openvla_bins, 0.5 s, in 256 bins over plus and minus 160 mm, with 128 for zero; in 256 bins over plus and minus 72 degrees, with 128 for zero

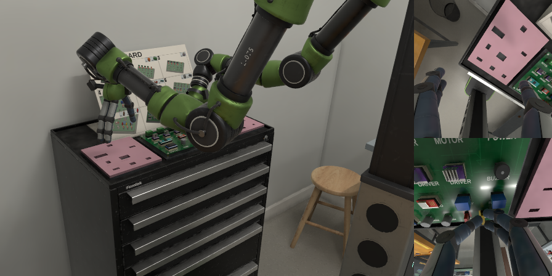R -1 -31 1349, 23 97 12, 75 -26 61, 1, tips 0 -9 145, 12 9 147, -12 9 147. L -246 -31 1096, -3 90 43, 35 -39 85, 126, tips 0 75 146, 12 -74 147, -12 -74 147. Base. Camera 593, 3 -90 -43

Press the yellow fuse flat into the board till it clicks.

131 126 124 149 123 143 0 128 128 128 128 128 128 128 128 128 128 128 128 128 128 128 255 128 128 128 128 128 128 128 128 128 128 128 128
